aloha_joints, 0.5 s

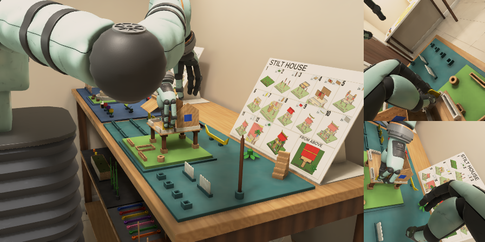R joints 41 70 -30 132 91 -83 51, 410 -192 228, 1 1 -100, 80 60 1, 40, tips 13 13 104, 18 66 105, 3 65 106. L joints 55 26 -53 95 94 -74 -4, 416 -52 112, -1 -6 -100, -1 100 -6, 0, tips 12 -32 104, 17 -43 106, 4 -44 105. Torso joints 304. Base. Camera 77 -902 388, 40 87 -28, 91 -41 0
[0.956, 0.458, -0.931, 1.658, 1.647, -1.296, -0.070, 0.00, 0.012, -0.032, 0.104, 0.017, -0.043, 0.106, 0.004, -0.044, 0.105, 0.719, 1.214, -0.519, 2.296, 1.593, -1.447, 0.893, 0.50, 0.013, 0.013, 0.104, 0.018, 0.066, 0.105, 0.003, 0.065, 0.106, 0.304, 0.000, 0.000, 0.000]

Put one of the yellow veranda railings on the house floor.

[0.954, 0.458, -0.932, 1.660, 1.645, -1.296, -0.069, 0.09, 0.012, -0.027, 0.104, 0.016, -0.049, 0.106, 0.004, -0.050, 0.105, 0.719, 1.214, -0.519, 2.296, 1.593, -1.447, 0.893, 0.50, 0.013, 0.012, 0.104, 0.018, 0.065, 0.105, 0.003, 0.065, 0.106, 0.304, 0.000, 0.000, 0.000]
